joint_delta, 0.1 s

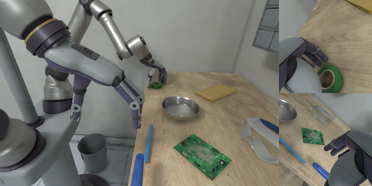R joints -17 -12 129 -43 38 37, 381 -278 188, 0 0 -100, 100 2 0, 106, tips 16 -12 136, 28 115 137, 5 116 138, -18 116 134. L joints -11 27 123 -91 43 119, 545 233 23, 0 1 -100, -82 -57 0, 87, tips 16 1 137, 27 -103 138, 5 -104 138, -17 -103 134. Camera 453 -533 372, 0 88 -47, 100 0 0

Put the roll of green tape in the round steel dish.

L507508506478497522499t500500500i500500500m500500499r500500500
